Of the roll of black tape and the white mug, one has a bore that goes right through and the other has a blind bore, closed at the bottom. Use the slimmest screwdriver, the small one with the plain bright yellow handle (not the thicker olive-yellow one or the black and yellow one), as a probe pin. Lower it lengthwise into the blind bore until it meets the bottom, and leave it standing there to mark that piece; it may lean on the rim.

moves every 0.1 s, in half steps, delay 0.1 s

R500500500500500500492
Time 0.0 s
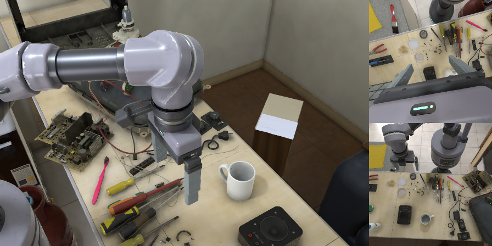C542 R496640366500600500450500587110e419589373

R492506509
R482514524500500500484
R470522540
R460532555500500500492
R452540565500498500500
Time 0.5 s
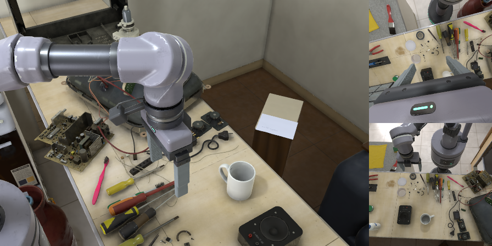C542 R490646374500600500450500587086e411584377

R447546569500498500492
R446550570
R448550571502500501491
R448552571502498501500
R449556570502498501492
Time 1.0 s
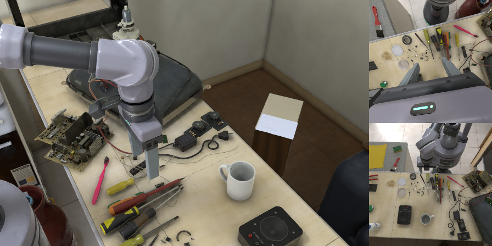C542 R475660394500600499449501586069e398578382

R451560566
R452562565503498499492
R455566564
R457570560502498501492
R459574557
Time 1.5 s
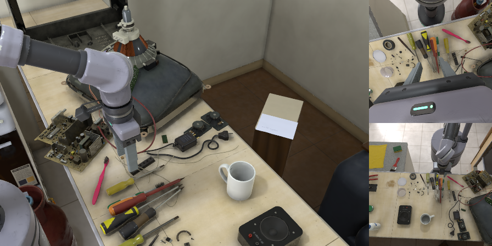C542 R463677410501600499448501585045e394577386

R461578554
R465582549503498499500
R470586545
R475584536
R480576528502498501500
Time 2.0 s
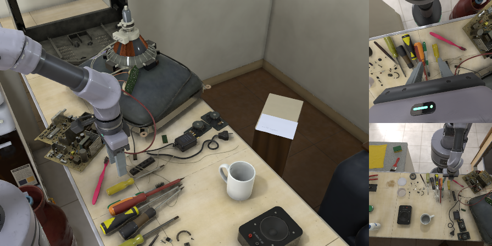C542 R452702424500600499447501585045e400581396

R488564519
R493550512
R498530506
hold
R500502500
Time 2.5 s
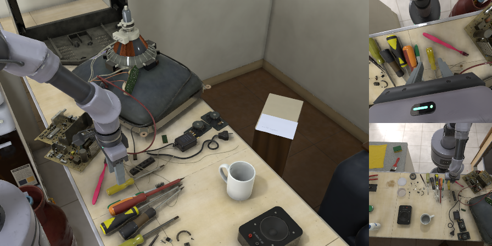C542 R450713427500600499446500584045e406585401

R500500500
hold
R500514500
R500538500
R500552500
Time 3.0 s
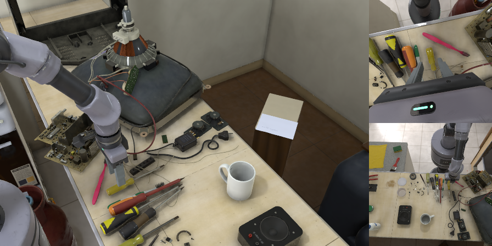C542 R450717427500600499446500584045e408586402

R500558500
R497548501
R499528502501502498460
R500514500501500498460
R501506498501500498460
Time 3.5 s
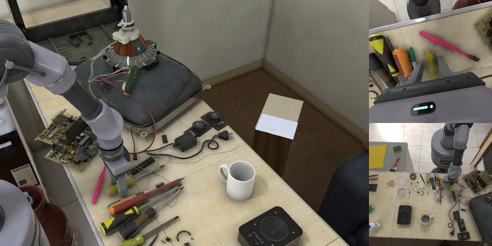C542 R450728427500600499447500585045e414592406

R500502500501500498460
R500500500500500500500
hold
hold
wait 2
R500480500
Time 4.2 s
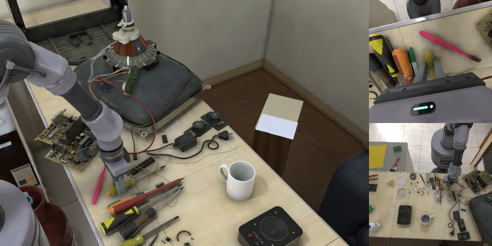C542 R450728427500600500446500584021e414592406

R500456500
R504432493497494501500
R512420484493488500500
R524424473486480500500
R537434464478472501500
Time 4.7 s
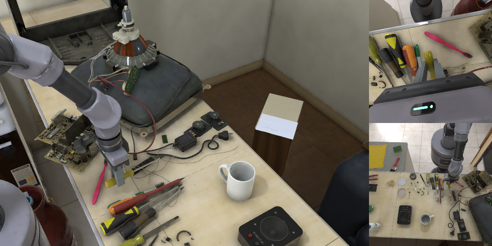C542 R452712425501600497441503581021e405584400

R546442461477470499500
R553446460477468499500
R559450462477468499500
R566454463476468497500
R573456463476468497500
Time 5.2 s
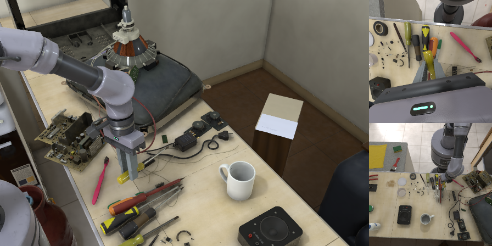C542 R466697414505598478420517558021e406584398

R577458464478470498500
R583462465478468498500
R587466467476468497500
R589468471476468497500
R590470474478468498500
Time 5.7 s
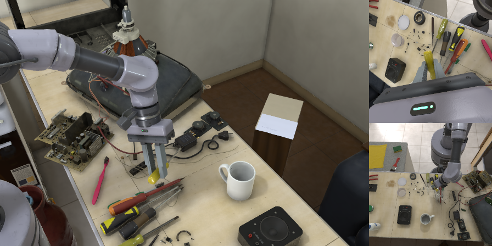C542 R488686405515591462407526527021e415590400

R590472477479468496500
R591474479477466495500
R590474485477466495500
R590474488479468496500
R589476490479468496500
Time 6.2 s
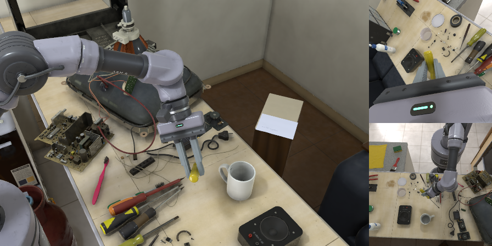C542 R510679400527583452404529496021e423597402

R589476494479466496500
R587476498479466496500
R586476502477468495500
R585478504477468495500
R583480507478466498500
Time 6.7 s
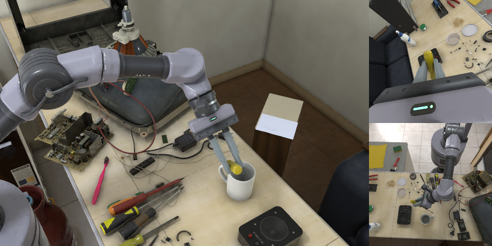C542 R536672399545572447412525459021e434611405

R580482512479466496500
R576486515479466496500
R568490519479466496500
R563494523479466496500
R556496528479466496500
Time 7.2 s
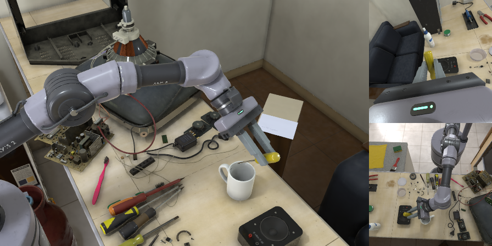C542 R555668402560562450427516433021e440622407

R549498531481468497500
R537500531482470498500
R530502528485474498500
R519502522489482498500
R512502515492488497500
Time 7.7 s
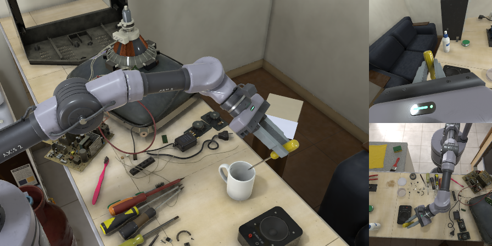C542 R567668410574553458450502413021e442629409

R507502507496492500500
hold
hold
R491520506
R482542510
